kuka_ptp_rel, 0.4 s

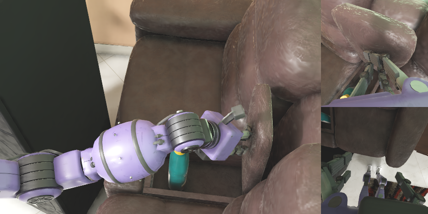R joints 118 38 -62 97 -93 102 -96, 555 87 864, 0 0 -100, 0 -100 0, 128. L joints 79 36 25 62 -3 -66 -150, 859 519 779, 63 39 -67, 66 -73 18, 7. Torso joints 264. Camera 697 29 1610, -6 56 -83, 99 12 0

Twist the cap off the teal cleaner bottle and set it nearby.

R: PTP_REL {A1 0.03, A2 0.08, A3 0.06, A4 0.24, A5 0.05, A6 0.04, A7 0.16}
L: PTP_REL {A1 -1.13, A2 -0.05, A3 5.46, A4 3.60, A5 -1.14, A6 -20.36, A7 6.09}
L: GRIP(49.5)
